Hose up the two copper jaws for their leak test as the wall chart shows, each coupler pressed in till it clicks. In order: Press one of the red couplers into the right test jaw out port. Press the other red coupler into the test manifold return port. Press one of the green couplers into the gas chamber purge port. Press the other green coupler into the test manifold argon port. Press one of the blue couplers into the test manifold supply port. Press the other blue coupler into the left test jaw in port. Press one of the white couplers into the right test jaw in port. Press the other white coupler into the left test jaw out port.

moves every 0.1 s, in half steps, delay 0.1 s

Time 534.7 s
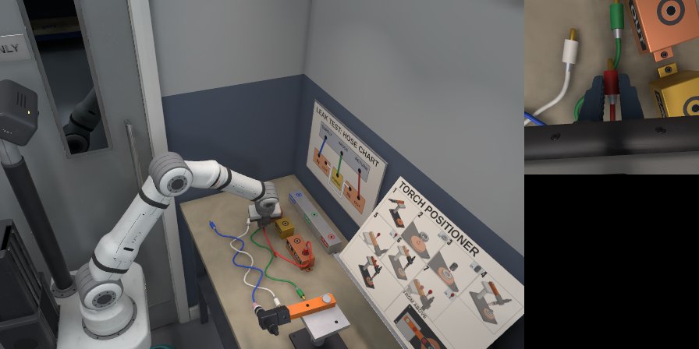C539 R513778522499594534598495519016e446674463

R541456480480476479500
R541460480479476478500
R541462480477478478500
R542466480476478479500
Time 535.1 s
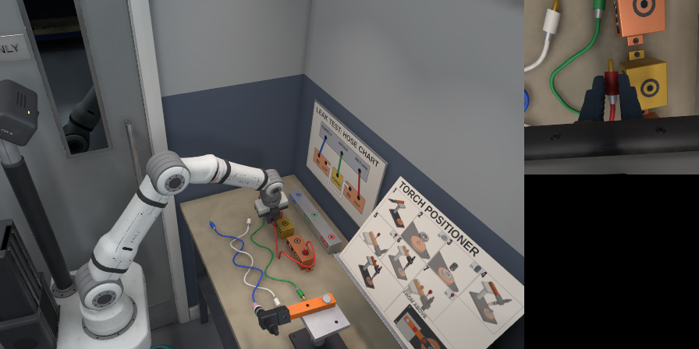C539 R521769518508597521592485537014e444673462

R544470481477480478500
R549478481475480477500
R552482482475480477500
R554486483474480479500
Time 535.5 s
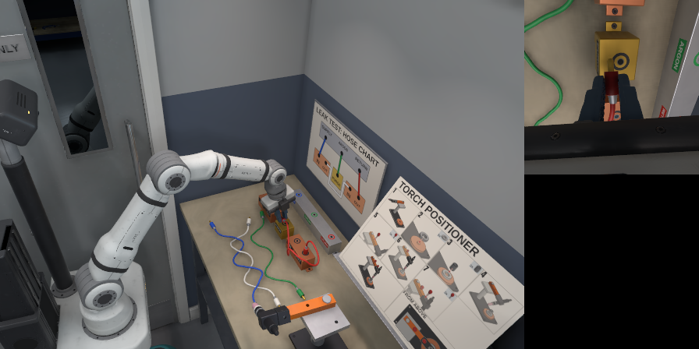C539 R531763514522597506582478553014e444673464

R556490484474480479500
R555492486474480479500
R555494488474482479500
R555494486475480477500
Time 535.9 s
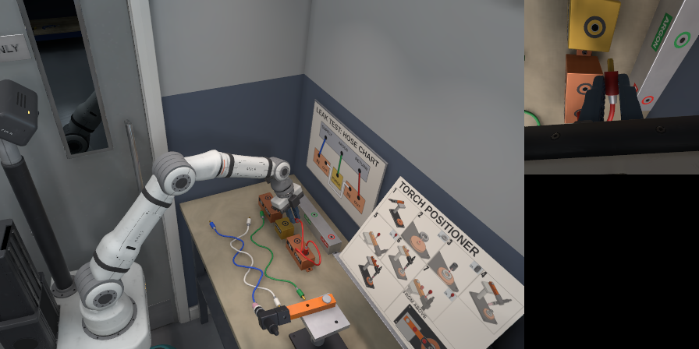C539 R542761511536593493570478568014e447676467

R555492486475480477500
R554494483474480479500
R555496486476478479500
R555498486475478481500
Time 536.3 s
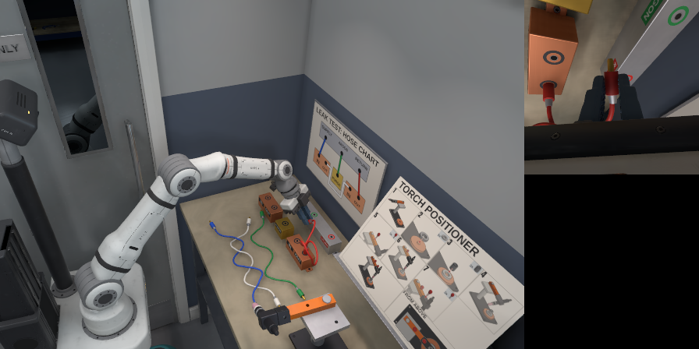C539 R552760508550585484558481579014e450680469

R554498485475478481500
R554500485475476481500
R554500485475476481500
R551504486478478485500
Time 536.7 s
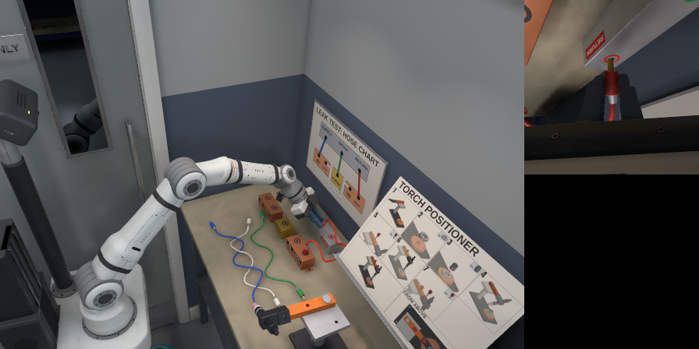C539 R565760505565573479540491591014e454684471

R546510488481482488500
R534510490488488493500
R520508493493494495500
hold
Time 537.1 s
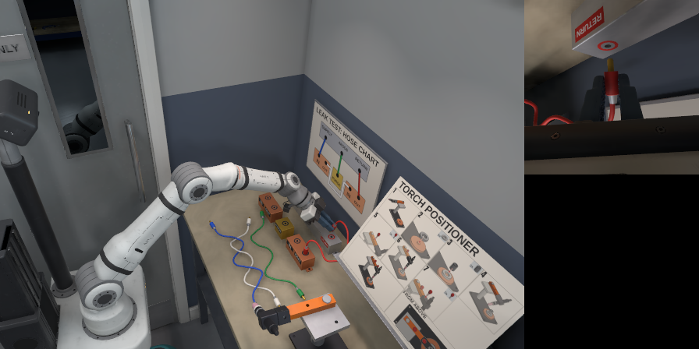C539 R574762503573565478529499596014e458688471

hold
hold
hold
hold
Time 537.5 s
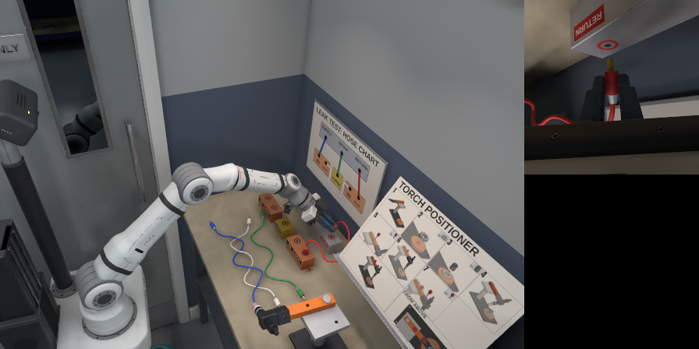C539 R575762503574564478529499596014e458688471

hold
R500490500501500498500
R500480500500504496500
R503470499497512492500
R504468500492520488500
R504476500491526485500
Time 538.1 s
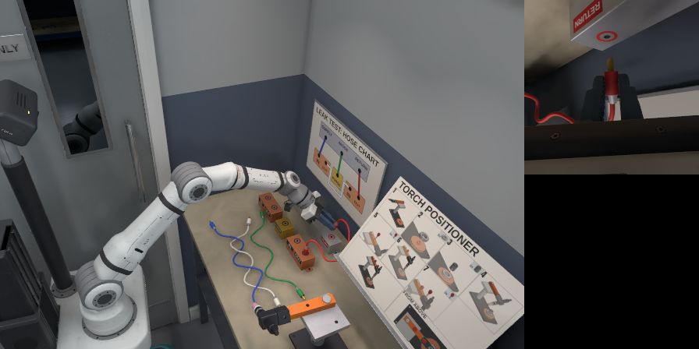C539 R575758502575562475532499595014e458688472

R503488499489530485500
R498502499487530484500
R496514500487530484500
R493524501489526485500
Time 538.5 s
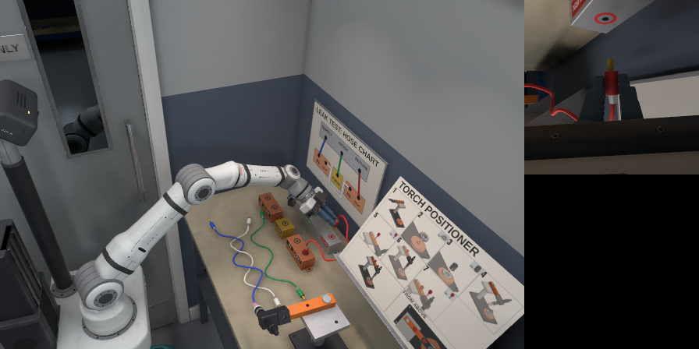C539 R575756502573552456550502586014e460695478

R493528501491522485500
R496524500493514491500
R497516501495508496500
R498508499
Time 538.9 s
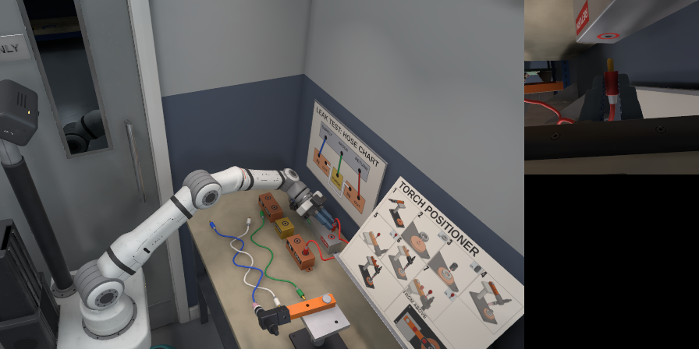C539 R574761503570541442564501577014e463705484

R500504500
hold
hold
R501508498
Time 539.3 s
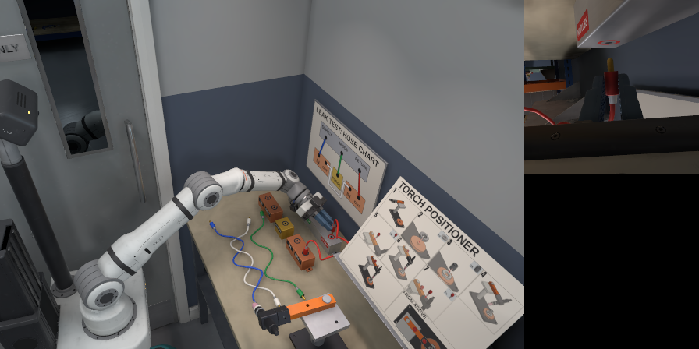C539 R574762503569541440565502576014e464707485

R501516498
R501520498
R501520498
R501518498
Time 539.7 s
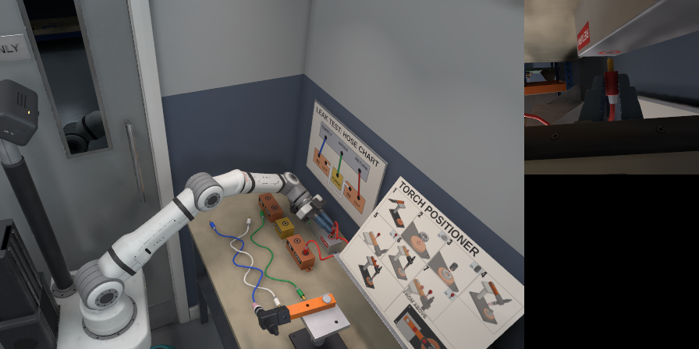C539 R574765503569541440565502576014e464708485

R500520500
R500522500
R500530500
R498532499
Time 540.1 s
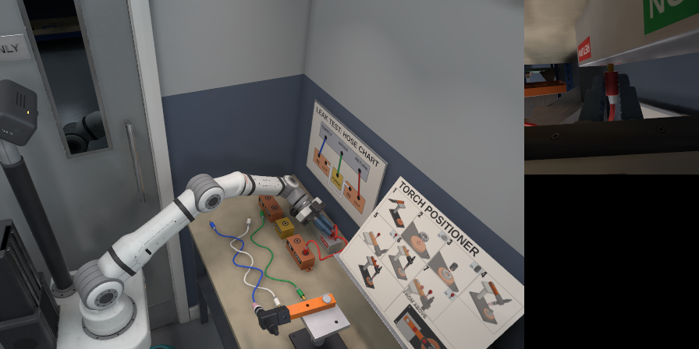C539 R574768502570540440565501576014e465710486

R498536499
hold
hold
R501512498
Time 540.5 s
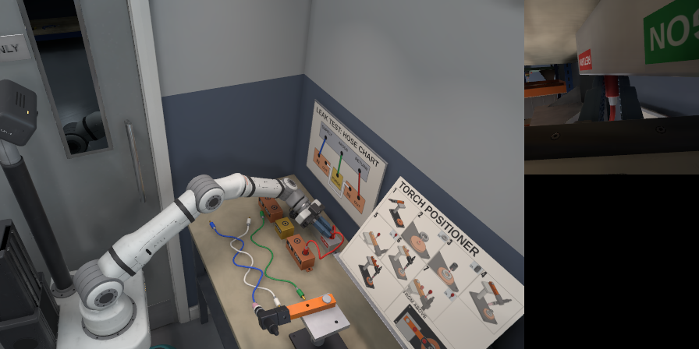C539 R574770503570538440565501576014e465711486

R501504498
R501498498
R501496498
R501494498
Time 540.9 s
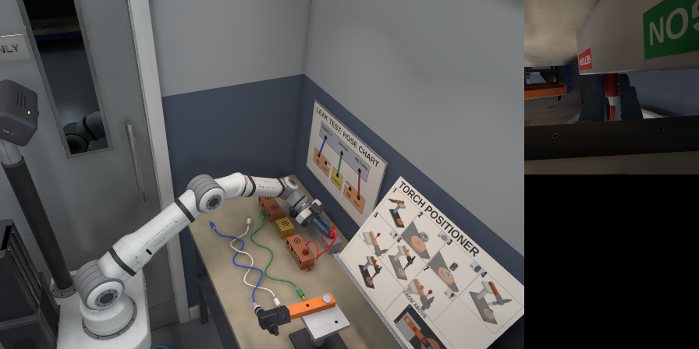C539 R574770503569540440565501576014e465711486

hold
hold
R501494498499500497512
hold
hold
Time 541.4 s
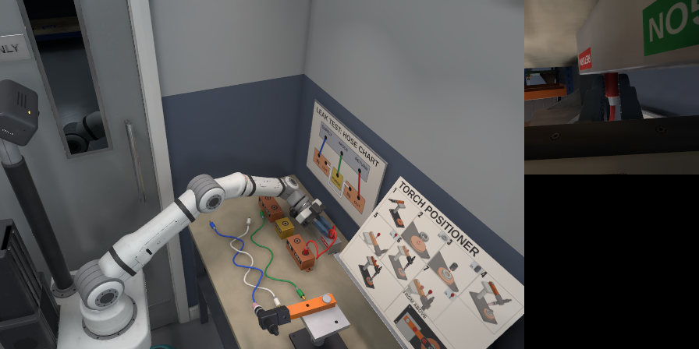C539 R574770503569541441565501576014e465711486

R498498499500500500500
hold
hold
R496496505
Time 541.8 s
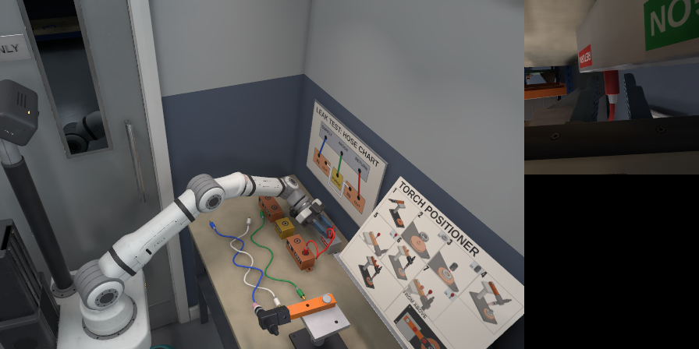C539 R574769502569541441565501576026e465710486

R487488512
R473472524499498502500
R456456534497496503500
R447452539493490506500
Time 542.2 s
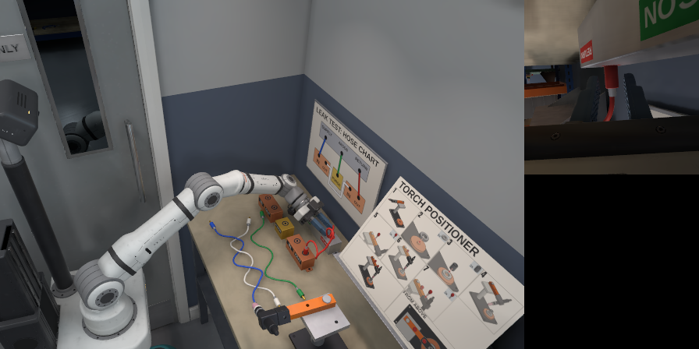C539 R571767505569541441564502577026e463708486

R446454537488486513500
R453462526484484519500
R459468520479482524500
R462474515479480526500
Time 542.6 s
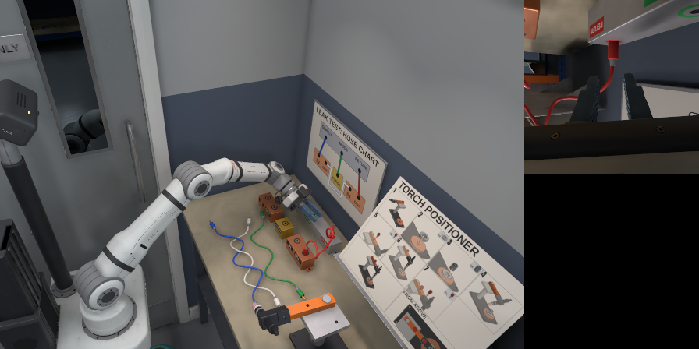C539 R561758512571542444556513582026e455698487

R463474511479480526500
R463474507477480525500
R462476504477480525500
R461478501477480525500
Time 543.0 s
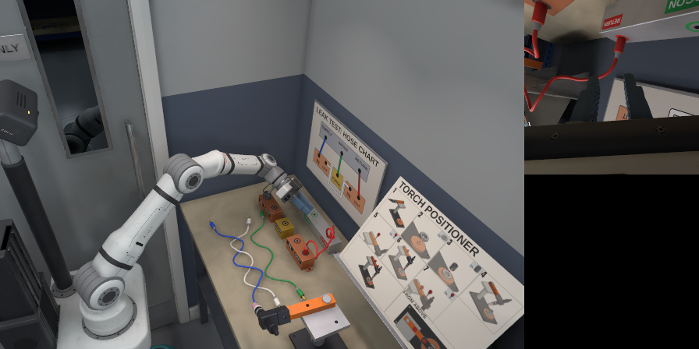C539 R553752514571546447540536585026e449690486

R460480497478480523500
R463482491476480523500
R463484485475480524500
R464486481475480524500
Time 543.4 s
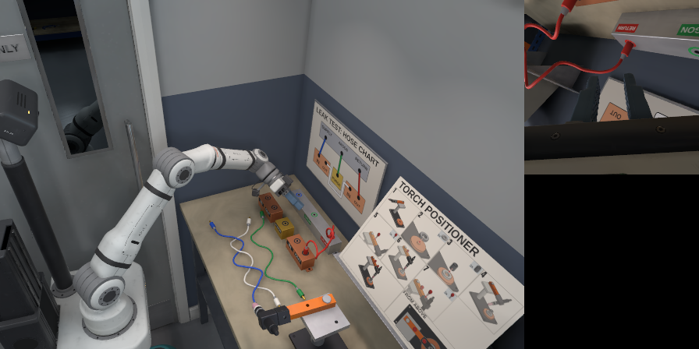C539 R545748514571549450519555581026e443683483

R467490476475482524500
R468494472475482524500
R472496467475482524500
R476498464475482524500
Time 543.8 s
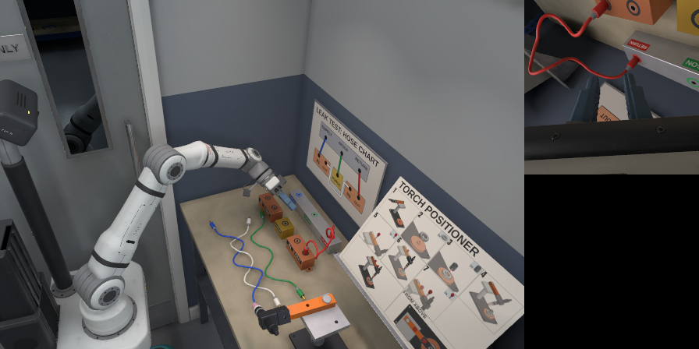C539 R538746509569552450497571570026e438677478

R479502461476482527500
R482504460476484527500
R485506457475484524500
R487508458475482524500
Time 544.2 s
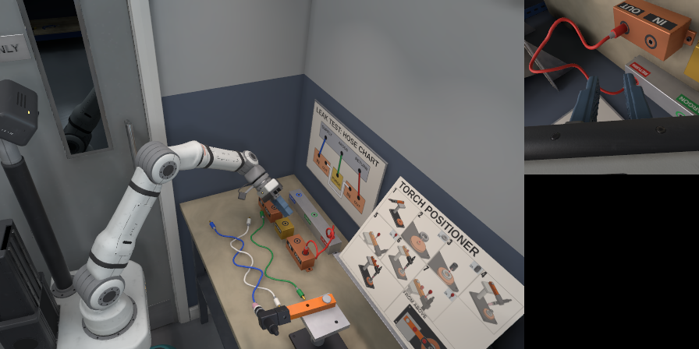C539 R533746501566556449475580555026e435672473

R489510459477482525500
R491510458477482525500
R494514457476482527500
R494514457476482527500
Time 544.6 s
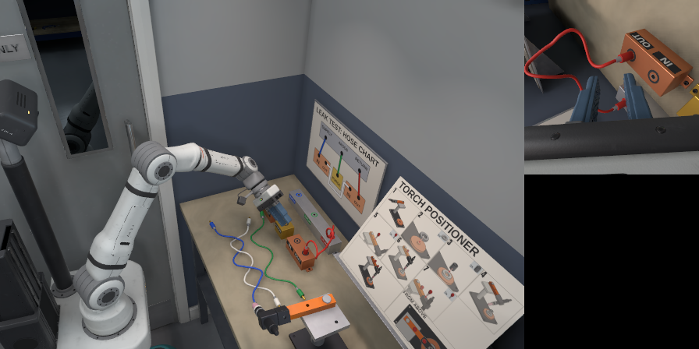C539 R531748492563558448455582536026e434669469

R496514457477482525500
R498514456477480525500
R500516457479480526500
R502518458479480526500
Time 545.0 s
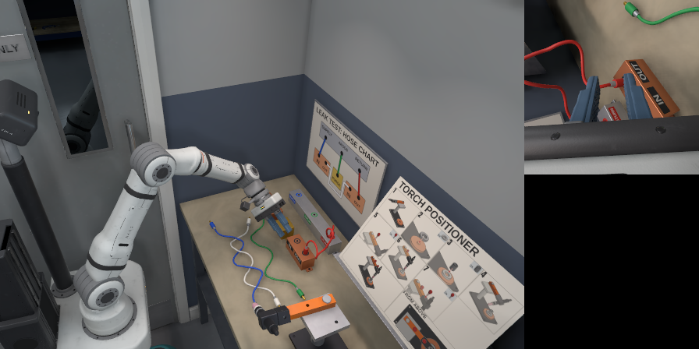C539 R530752483559560446436576514026e434668465

R501518460479480526500
R504518458478480528500
R504518458479480526500
R506522459479480526500
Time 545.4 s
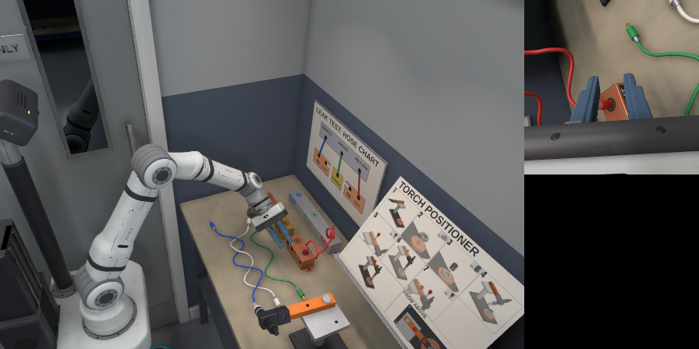C539 R531755474555562444422562493026e436668462

R507522462481478527500
R509522463481478527500
R509522463481478527500
R510526465481478527500
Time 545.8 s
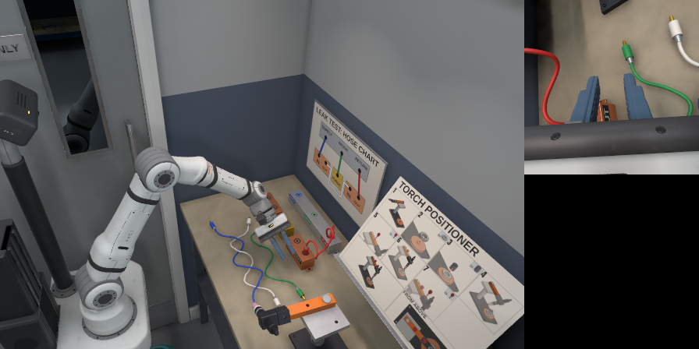C539 R533760466552564443415544472026e438668460

R512528466483478526500
R513528468483476526500
R514528471483476526500
R512532475484476524500
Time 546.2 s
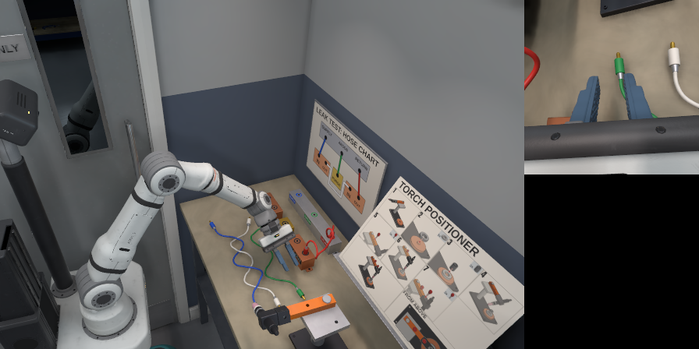C539 R535766459549566443415522453026e442670458

R513536479485478522500
R510532485488484519500
R508526490493490512500
R504514495
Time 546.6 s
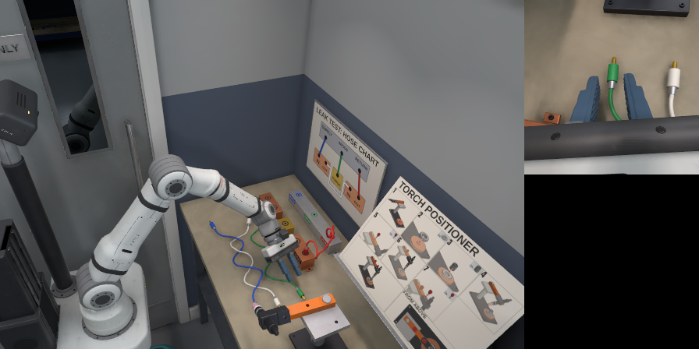C539 R538773455547567443421503439026e447673458

R501504498499498502500
R500500500
hold
hold
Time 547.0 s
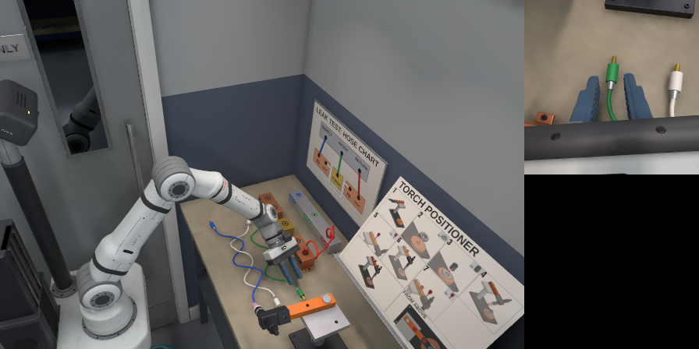C539 R539775454546568443422500437026e448674458

R504504495500500500503
R511510489
R518516481498502499500
R521516480
R520514482
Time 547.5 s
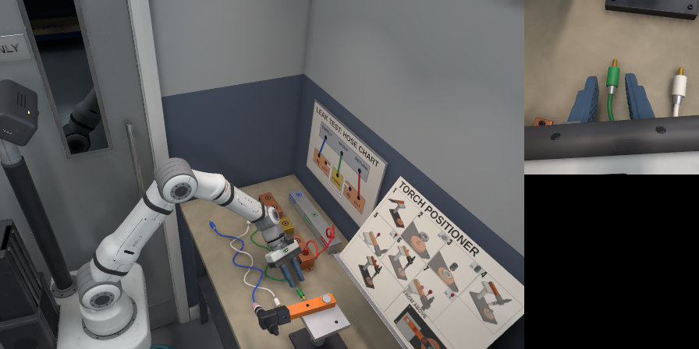C539 R541776452546568442422500438029e451675457

R516514487
R509518493501500498500
R501524496
R493520495
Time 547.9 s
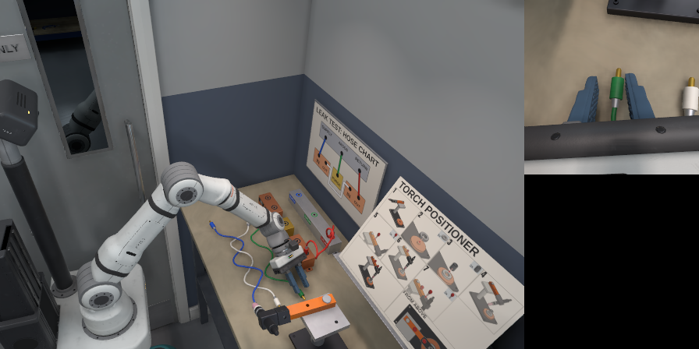C539 R544780449546567442422500438029e454678457

R491510494
R493504497
R498506499
R500506500
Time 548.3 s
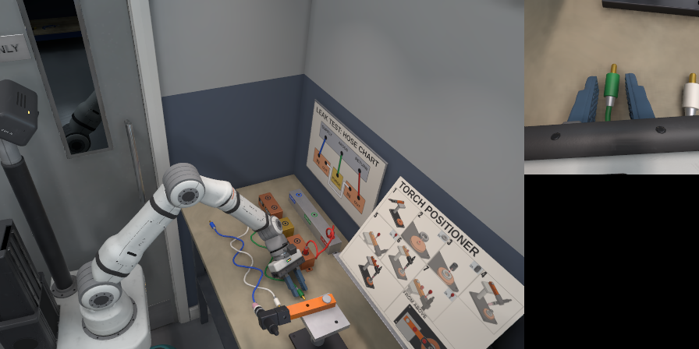C539 R543783448546567442422500438029e455679457

R500502500
hold
R500500500500500500471
R500500500
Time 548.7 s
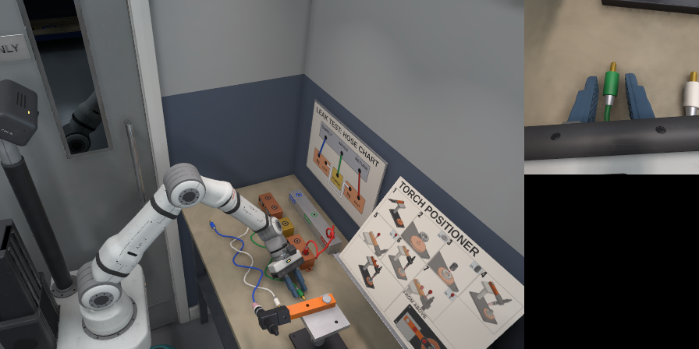C539 R543784448546567442422500438029e455679457

hold
hold
hold
hold
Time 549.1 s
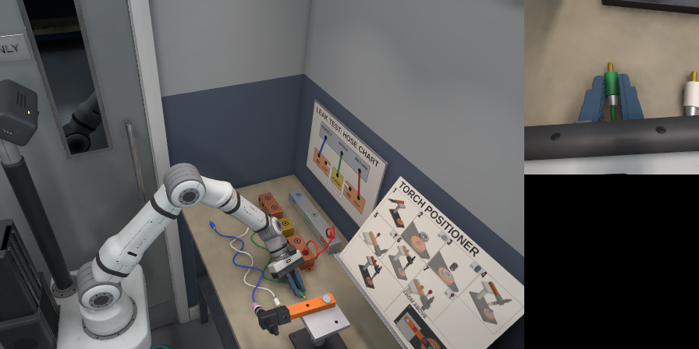C539 R543784448546567442422500438014e455679457

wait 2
R495486507500496500500
R488470514499494497500
R477446530500486496500
R468428541500480496500
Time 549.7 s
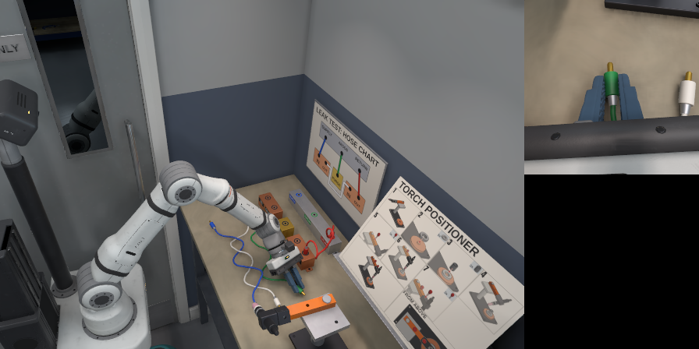C539 R541780450549566443424501435014e453677457

R460416551500476496500
R459412554498474495500
R458414556498472495500
R458414556498472495500
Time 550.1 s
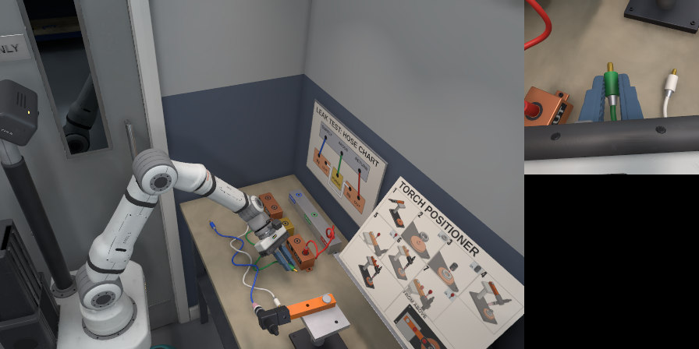C539 R533762461561564453437503423014e438666455

R458414556498470495500
R457416558500470494500
R454416559500472494500
R454416559499472491500
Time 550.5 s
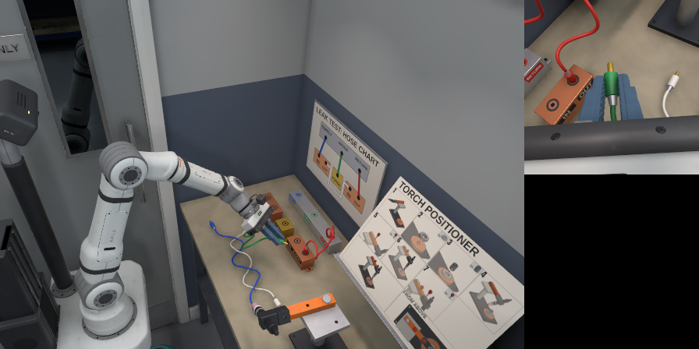C539 R524745473572560466455505411014e420658450

R454416559499470491500
R454416559501470492500
R454416559501470492500
R454416559502470490500
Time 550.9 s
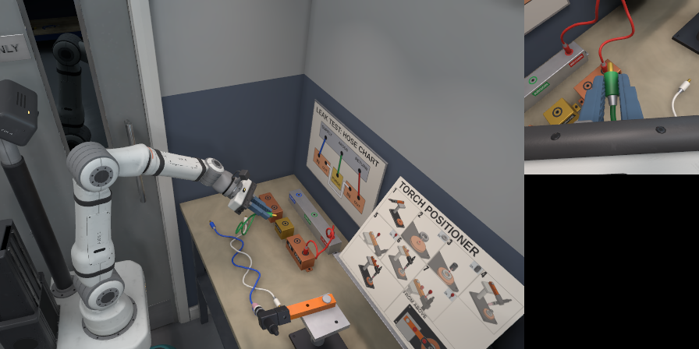C539 R514727485581555482475507404014e405653443

R454416559500472489500
R453414558500472489500
R454416561502470490500
R452414560502470490500
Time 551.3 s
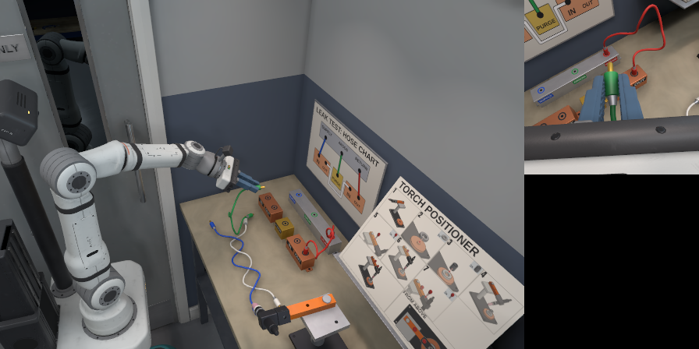C539 R504709498587549500496508400014e394652434

R452414560502472490500
R449416561500472489500
R450416560500470489500
R450416560500470489500
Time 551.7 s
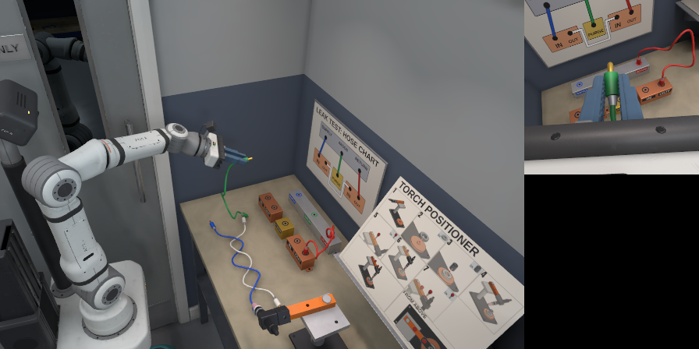C539 R493692510589542518517508402014e388652426

R450414560503472488500
R447416561501472487500
R447416561500472489500
R447414561500472489500
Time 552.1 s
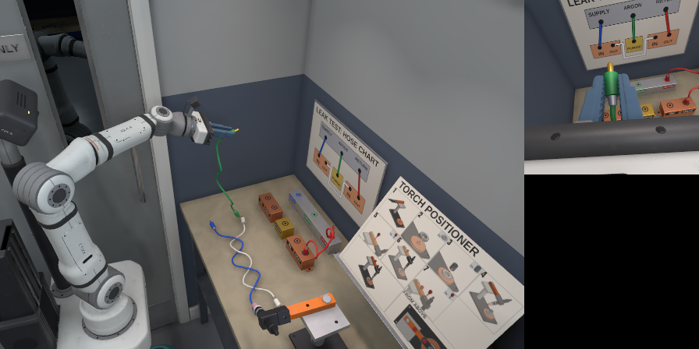C539 R482674522586535536537506407014e385652421

R450414560501472487500
R451416558501472487500
R454422555500476489500
R459432548502478490500
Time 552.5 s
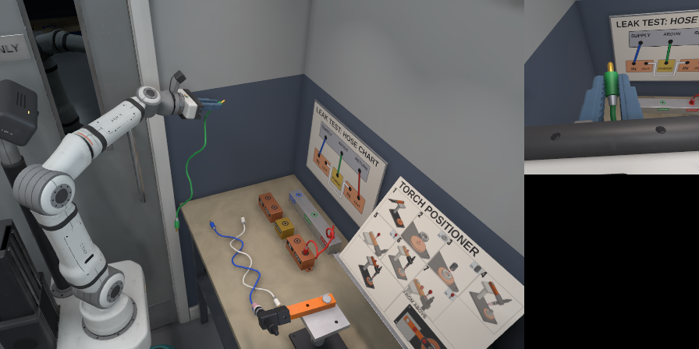C539 R472657534580528553554502416014e386652420

R471452536501484492500
R484470519
R494488509501496498500
hold
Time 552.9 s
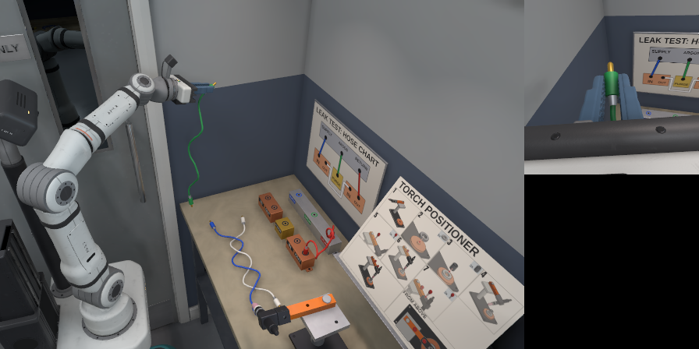C539 R466647541576524560562500421014e388652421

hold
hold
hold
hold
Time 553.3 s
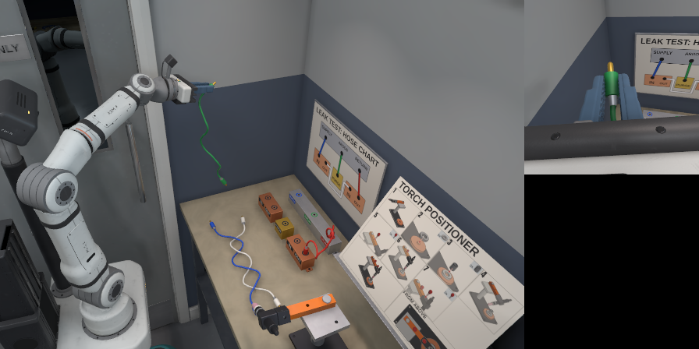C539 R466648541576524561562500422014e387652421

R500498500
hold
hold
hold
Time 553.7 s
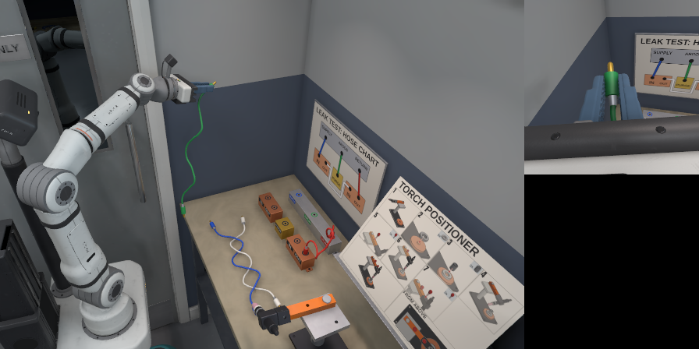C539 R466647541576524561562500422014e387652421

hold
hold
hold
R500500500
